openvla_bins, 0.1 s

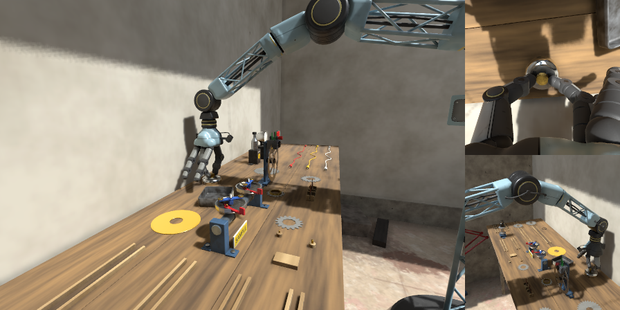R -86 66 927, 3 98 21, -54 19 -82, 23, tips 0 -25 175, 30 120 161, 0 21 177, -30 119 162. Camera 303, -3 -98 -21

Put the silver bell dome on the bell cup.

129 127 128 128 128 128 12 128 128 128 128 128 129 128 127 127 128 128 128
